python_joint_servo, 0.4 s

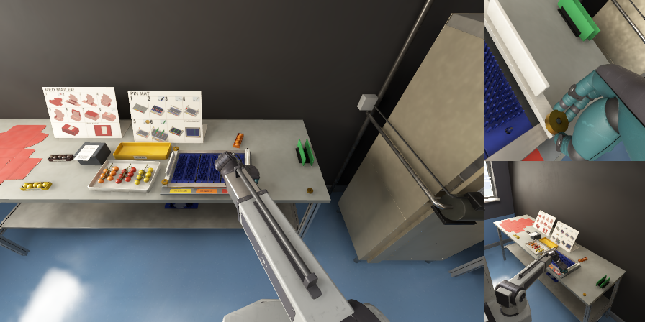R joints -25 82 106 -38 -81 92, 641 156 66, 0 0 -100, 48 -88 0, 17, tips 7 31 121, 24 64 123, 7 62 121, -8 29 70, -18 28 71. Torso joints 701. Base. Head 1 46. Camera 34 174 832, 70 2 -72, 3 -100 0
arm.servo_j([-0.438, 1.425, 0.106, -0.657, -1.415, 1.605])
arm.gripper.move(0.017)
arm.move_thumb(0.007, 0.031, 0.121)
arm.move_index(0.024, 0.064, 0.123)
arm.move_middle(0.007, 0.062, 0.121)
arm.move_ring(-0.008, 0.029, 0.070)
arm.move_little(-0.018, 0.028, 0.071)
torso.move(0.701)
base.move(0.000, 0.000, 0.000)
head.move(0.025, 0.800)

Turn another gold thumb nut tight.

arm.servo_j([-0.439, 1.437, 0.148, -0.613, -1.644, 1.895])
arm.gripper.move(0.002)
arm.move_thumb(0.018, 0.051, 0.113)
arm.move_index(0.022, 0.050, 0.119)
arm.move_middle(0.006, 0.056, 0.119)
arm.move_ring(-0.009, 0.029, 0.070)
arm.move_little(-0.016, 0.029, 0.072)
head.move(0.027, 0.800)
